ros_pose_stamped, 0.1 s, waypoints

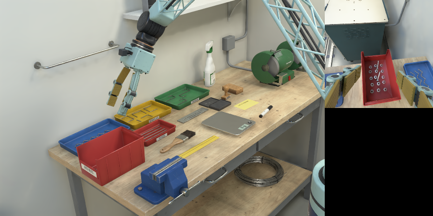R 821 -308 276, 45 27 -85, 52 -85 0, 100. Base. Camera 550 1041 873, 6 -91 -42, -100 -4 -7
pose: {position: {x: 0.8211, y: -0.3079, z: 0.2760}, orientation: {x: -0.926, y: -0.261, z: -0.264, w: 0.073}}
gripper: {position: 0.0995}
base: {forward: 0.0000, left: 0.0000, turn_left: 0.000}

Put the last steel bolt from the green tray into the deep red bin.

finished: true
